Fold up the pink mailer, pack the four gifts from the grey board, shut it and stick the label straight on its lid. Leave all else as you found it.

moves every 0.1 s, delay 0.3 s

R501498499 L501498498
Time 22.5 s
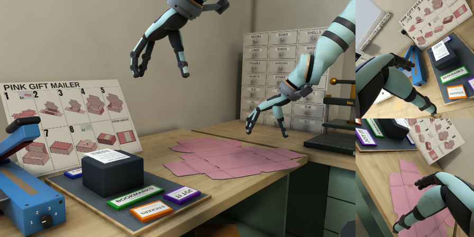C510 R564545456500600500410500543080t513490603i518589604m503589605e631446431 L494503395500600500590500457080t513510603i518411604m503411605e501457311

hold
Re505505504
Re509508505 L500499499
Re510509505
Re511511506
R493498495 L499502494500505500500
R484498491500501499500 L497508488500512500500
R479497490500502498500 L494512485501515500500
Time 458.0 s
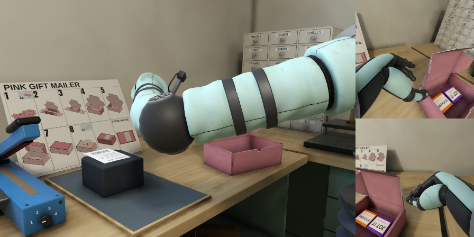C510 R593531514433562458442492581000t511541603i518539604m506542605e703494488 L514536470580553527532500405043t513484604i518413605m503444605e499521364

R500502501 L501498500t500497500m500505500
Lt500497500m500505500
Lt500497500m500505500
Lt500497500m500506500
Lt500496500
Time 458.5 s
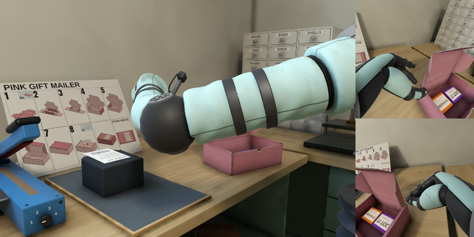C510 R592535517435553446437500577000t511541603i518539604m506542605e701505489 L514536471580553527532500405035t513480605i518413605m503451605e499521364

hold
Lt500497500
Lt500497500
R500498498 Lt500496500
hold
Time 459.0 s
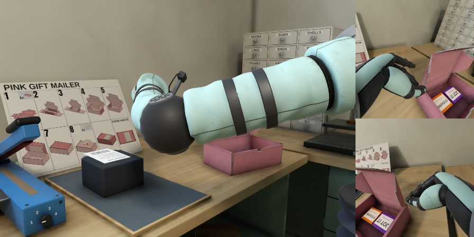C510 R592535517435554447437500578000t511541603i518539604m506542605e701505489 L514536471580553527532500405027t513475605i518413605m503458606e499521364

Lt500496500
Lt500496500
Lt500496500
Lt500496500
Lt500496500
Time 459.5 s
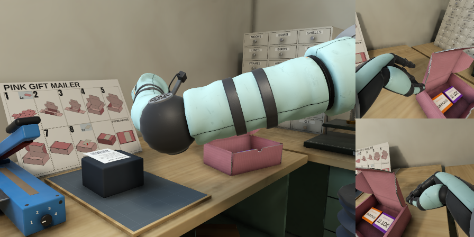C510 R592535517435554447437500578000t511541603i518539604m506542605e701504489 L514536470580553527532500405022t513470605i518413605m503458605e499521364

Lt500496500
Lt500499499i500501500m500501499
Lt500494498i500505502m500503499
Lt499498500i500503500m500501500
Li500505500
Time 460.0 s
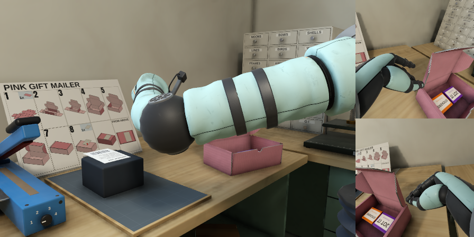C510 R592535517435554447437500578000t511541603i518539604m506542605e701504489 L514536470580553527532500405016t513465604i518414605m503458605e499521364

Lm500499500
Lt500499500i500504500
Li500504500
Li500505500
Li500504500
Li500504500m500501500
Li500504500
Li500504500
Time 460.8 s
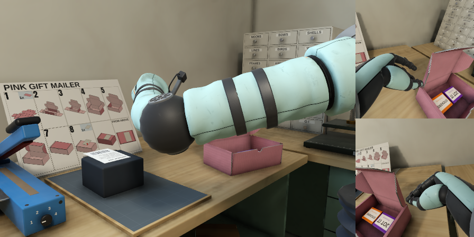C510 R592535517435554447437500578000t511541603i518539604m506542605e701504489 L514536470580553527532500405010t513463605i518425605m503458605e499521364

Li500504500
Li500505500
hold
Li500505500
Li500505500
Li500505500
Li500505500
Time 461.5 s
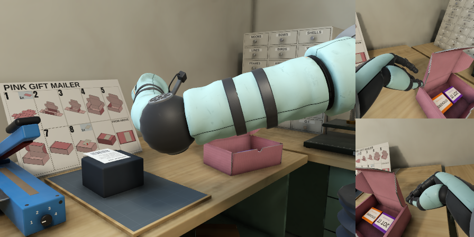C510 R592535517435554447437500578000t511541603i518539604m506542605e701504489 L514536470580553527532500405006t513463605i518432605m503458606e499521364

Li500505500
Li500506500
R499499499 L501499500i500506500
R493501501500499500500 L502499505500499500500i500506500
R485503504500498500500 L504500512500498500500i500506500
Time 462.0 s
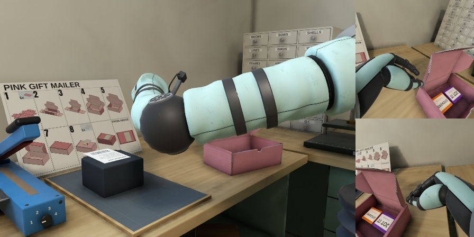C510 R592535517435554447437500578000t511541603i518539604m506542605e701504489 L514536470580553527532500405002t513463605i518439605m503458606e499521364

R481503505 L505502516501498500500i500506500
R480503505500498500500 L505502516501498500500i500506500
R480503505 L505501516500498501500i500506500
R481503504501499500500 L506502515500498500500i500506500
R485501498 L508500510500498500500i500506500
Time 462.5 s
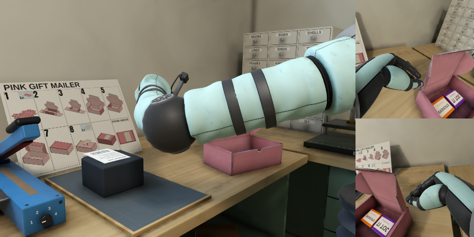C510 R585537519436553445435501576000t511541603i518539604m506542605e692508491 L515537476580552529535500406000t513463605i518448606m503458606e500523370

R491498491500500501500 L511500503t500497499i500505499m500501499
R496498489 L510499499t501490496i500507497m501504498
R498498490 L508498498t501484493i499510495m501505497
R498498492 L507499499t503476488i498515492m501508496
R498498493e497495502 L508499500t504471483i498520489m501510494
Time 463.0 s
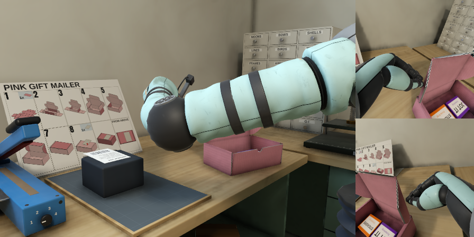C510 R577538518437553443433500575000t511541603i518539604m506542605e686510492 L519539482579553531537500407000t513463605i518455606m503458605e501523373

R497498493e497495502 L509499500
R497498492i498482490 L508498500i496516491
R497498493 L508497500t505483489i498512493m502506496
R496497494 L508497500t505484490i499511494
R496497495 L508498501t505484489i499512493
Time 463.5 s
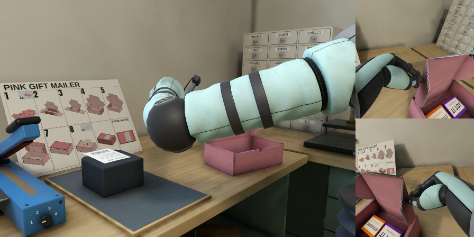C510 R575538515437553444433500575000t511541603i518539604m506542605e686507493 L523539482579553531537500407000t511451600i518461603m503463603e501523373

R495498495 L508498502i499512494
R495499495 L507499503
R496499494 L507499502
R498500493 L507500499
R501501492 L507501496
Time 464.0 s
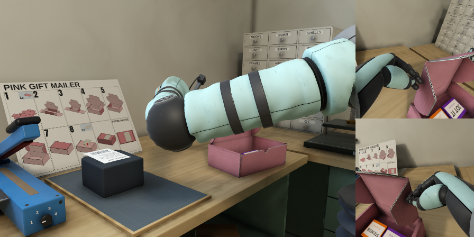C510 R572538512437553444434500575000t511541603i518539604m506542605e684506493 L526538483579553531537500407000t511450599i517462602m504465601e501523374

R504502492 L506501494
R504502492 L506501494
R504502493 L506502493i499512493
R504502494 L506502493
R503501496 L504501495
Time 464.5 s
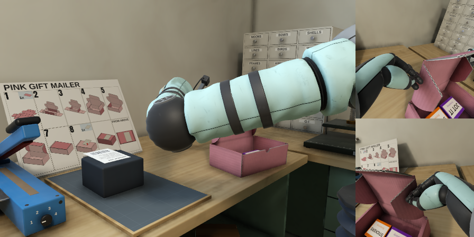C510 R573539509437553444433500575000t511541603i518539604m506542605e686506493 L529539482579553532537500407000t511450599i517462602m504465601e501523372

hold
hold
hold
hold
L502499500
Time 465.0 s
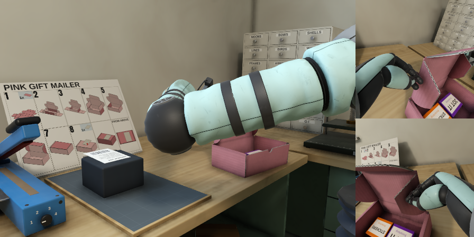C510 R574540507437553444433500575000t511541603i518539604m506542605e687506493 L530540480579553531537500407000t511450599i517463602m504465601e501523371

L503499501
Li499511494
L503499501
L504499501
hold
L504500500
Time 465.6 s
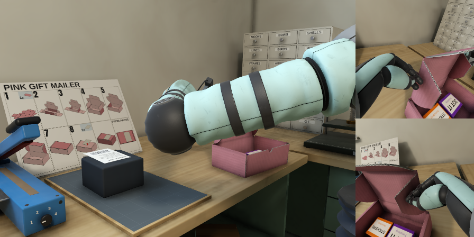C510 R574540507437553444433500575000t511541603i518539604m506542605e687506493 L531540480579553531537500407000t511450599i517463602m504465601e501523371

L504500500
hold
hold
hold
hold
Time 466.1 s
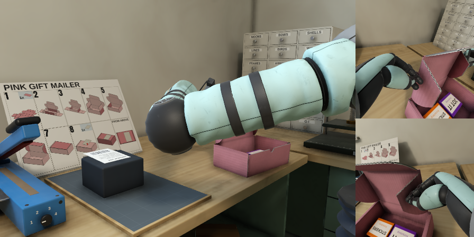C510 R574540507437553444433500575000t511541603i518539604m506542605e687506493 L532540481579553531537500407000t511450599i517463602m504465601e501523372

hold
R505498500 L501499499
R509498502 L500499499
R510498504 L499498498
R509498505 L498498497
R509498506 L498498498
R508498507 L498499499
R507498508 L497499499
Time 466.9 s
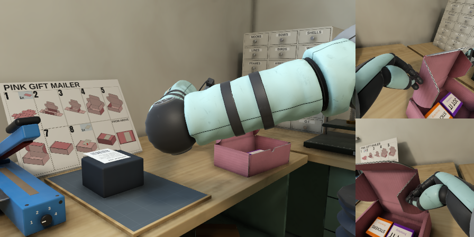C510 R577540509437553444433500575000t511541603i518539604m506542605e690507492 L531540480579553531537500407000t511450599i517462602m504465601e501523371

R506499509 L496498500
R504498510 L496498501
R503497512 L495498501
R501497512 L494497501
R498497511 L495497501
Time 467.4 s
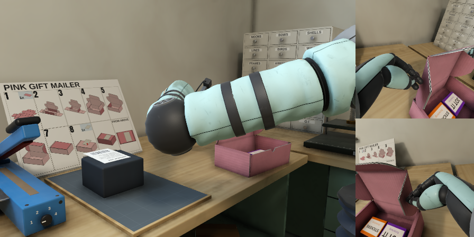C510 R581540514437553443433500575000t511541603i518539604m506542605e691509491 L529540480579553531537500407000t511450599i517462602m504465601e501524371

R498497507 L497498500
hold
hold
hold
R500497500502497501500t505521488i498486492m499492495 L500497500502503501500t505489493i499508495m500499500
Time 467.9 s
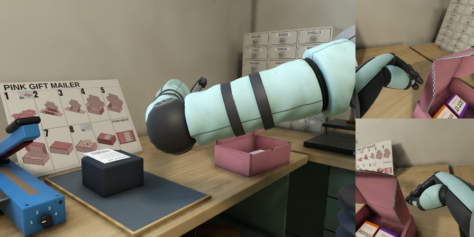C510 R580539520437553443433500574000t511541603i518539604m506542605e688511492 L526540481579553531537500407000t511450599i517462602m504465601e501524372

R498496501503494501500t503504497i500502500m499503499 L499495501503506502500t503510503i500491502m499486504
R496496502503493502500t501482502i501519502m498516501 L498495502503506502500t502531507i501473504m498470506
R495495502504493503500t501475502i501522501m498520501 L498496502504506502500t500544506i501471504m499465505
R496495502504494502500i500516501m499516501 L498495501504506502500m500472504
R497496502503494502500i499511499m499510500 L498495500503506502500t501529502i499482500m502484500
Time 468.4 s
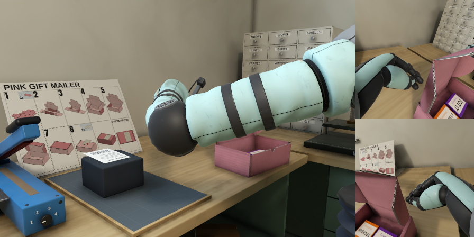C510 R580539520440554441429497570000t512540602i518542605m506544605e685513492 L526539482580554528532503405000t512450598i518459602m503463601e502525374

R497496502503493502500 L498495501503507502500t501511499m501493499
R497496502503493502500e482509499 L498495502504507502500
R497495502503494503500e482509498 L499495501504506502500
R497496502503494503500e481506499 L499496501504506502500
R497495502504493502500e480503499 L499496501503507502500
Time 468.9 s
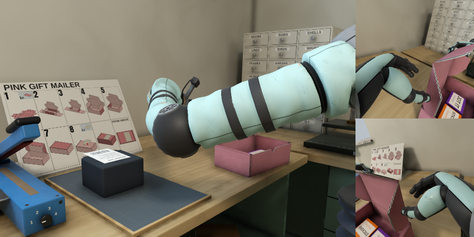C510 R578537522445555437421490560034t513516604i518562605m504563605e678517492 L524538483581555522519511402052t512493605i518428606m503428605e504527379

R497495501504494502500e480502499 L498496502503506502500
R499496500502497501500e487501499 L499496501502503501500
R501498499500499500500e493500500
hold
hold
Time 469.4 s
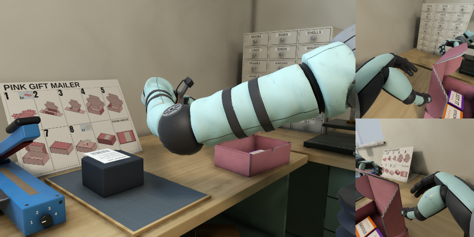C510 R576535524450557434415482549035t513515604i518563605m504564605e671518491 L523536484581556516507517402054t513494604i518427606m503427605e506527384

hold
hold
R500498493 L507498497
R499498488501500501500 L512497495
R498498488e501509497 L512497495
R497498490e497509497 L511497496
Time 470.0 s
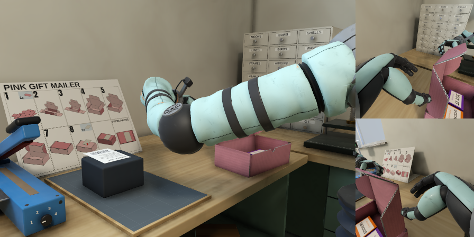C510 R576535523451557434415483549035t513515604i518563605m504564605e671519491 L523536484581556516507517402054t513494604i518427606m503427605e505527383

R497499492 L508498498
R497499493 L507499499
R498499494 L509498500
R498499494 L510498500t500501500
R498498494 L510498500
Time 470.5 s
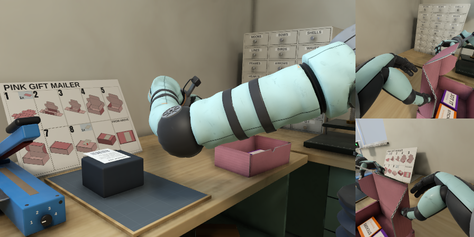C510 R574536518450557435415482549035t513515604i518563605m504564605e673522490 L529536482581556516507517402054t513494604i518427606m503427605e505528381

R497498494 L509498501
R497499495 L509498502
R497499496 L508499503
R497498496 L508499504t501499500
R497497497 L508499504501500500500
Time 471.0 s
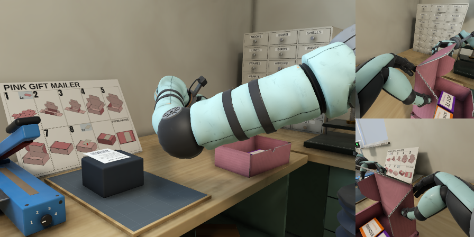C510 R572536516450557434415482549035t512515604i518563605m504564605e673522490 L533535483581556516507517402055t512495604i518427606m503427605e505529381

R497498497 L507498504t501498501
R497499497 L506498504
R498499497 L505499504t501497501
R499499497 L505499503t501496500
R500500497501500500500t501501500 L504499500501500501500
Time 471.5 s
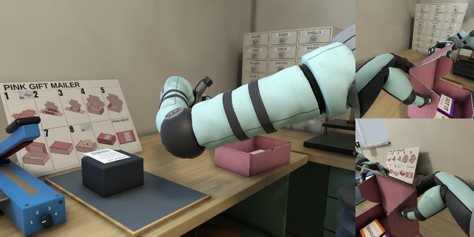C510 R570536515450557434415482549036t512515604i518563605m504564605e671522490 L537535486581556516507518402056t513496604i518427606m503427605e506529384

R501500496502500501500 L503500498502500502500
R503500495503500502500 L503501497503500502500t500499500
R504501495503500503500 L503501496503500502500t499496500i500503500m500502500
R504501495504500504500 L504501495504500504500t499494500i500505500m500503500
R504501495505500504500 L505502494505500505500
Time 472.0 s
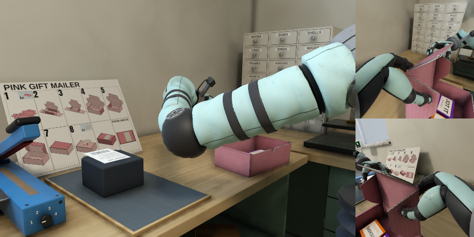C510 R570536513450558436415480548035t513516604i518563605m504564605e673523490 L539536486580558517506520402054t514494605i518427605m503427605e507530384

R505502494506500505500 L506502493506500505500t499496500m500502500
R505501494506500506500 L506502493506500505500t499498500i500503500
R504500495 L504501495504500503500t499500500
Li500502500
R500499499t499501500 Lt499501500
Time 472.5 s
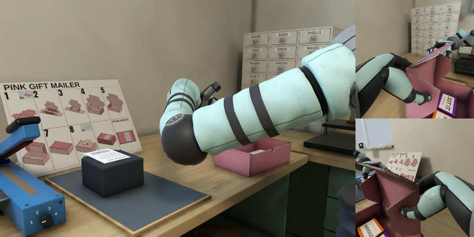C510 R572538511445559441417469546035t513515604i518564605m504564605e677528488 L541538484575562522504529404050t514492605i518429605m503430605e507533379

hold
Li500501500
Lm500499500
hold
hold
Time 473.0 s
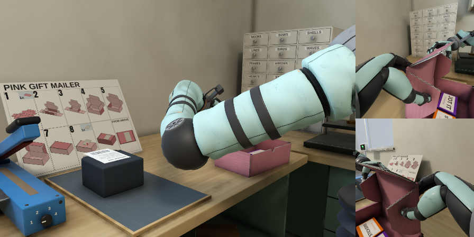C510 R573538511444559442417467545036t513515604i518564605m504564605e678529487 L541538483574563524504531405051t513493605i518428605m503430605e507533379

R503500496504500503500 L504500496504500503500
R505502492508500507500 L506502493508500506500
R507503491510500508500 L508503491510500508500
R508504491510500508500 L509503491510500508500
R508504490510500509500 L508504491510500508500
R507505490510500509500 L507506491511500509500
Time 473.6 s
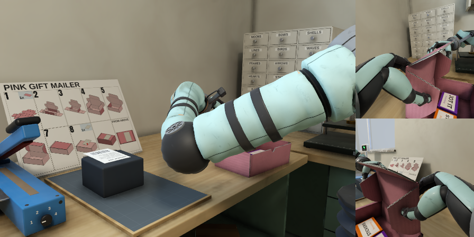C510 R574539509440560447420458542035t513515604i518564605m504564605e681533485 L542539481570565529502539408053t513494605i518427605m503430605e507536375

R507506491510500509500 L508507492511500509500
R507506491510500509500i500499500 L508507492511500509500
R506506491510500509500i500498500 L507507492511500509500
R505506492511500509500 L508507492510500508500
R505507492511500508500 L507507492510500508500
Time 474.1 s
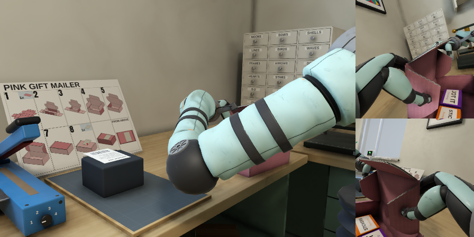C510 R578542505430559459429438532036t513516604i518564605m504564605e686545477 L546542477559569542494556417053t513494605i518427605m503429605e510543369

R504508493510499508500 L506508493510500509500
R504508493509499508500 L506508494510500508500
R503508494509500508500 L505507494509500507500
R503508494509500508500 L505507495509500507500
R503507495508500507500 L504507496508500507500
